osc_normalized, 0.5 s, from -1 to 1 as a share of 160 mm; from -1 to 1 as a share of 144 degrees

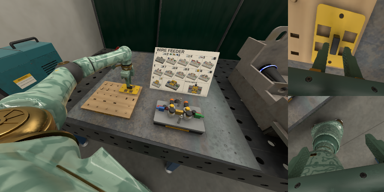R 335 -195 333, 0 0 -100, 0 -100 0, 110. L 543 458 78, 1 0 -100, 93 36 1, 28. Base. Head 35 44. Camera 145 47 498, 59 41 -70, 57 -82 0

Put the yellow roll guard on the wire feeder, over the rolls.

[0.000, 0.000, 0.000, 0.000, 0.000, 0.000, -1.00, -0.009, -0.009, -0.080, 0.000, 0.000, 0.000, 0.49, 0.000, 0.000, 0.000, 0.000, 0.000]
